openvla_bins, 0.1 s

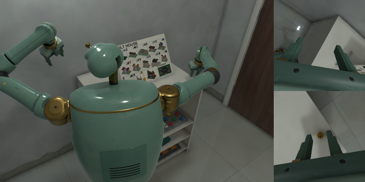R 404 -115 1593, -6 61 79, 98 -10 15, 33. L -432 -172 1204, -11 45 89, 60 -68 42, 73. Base. Camera 926, 2 -79 -61

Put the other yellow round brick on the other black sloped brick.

128 134 133 128 128 128 76 128 128 128 128 128 128 169 128 128 128
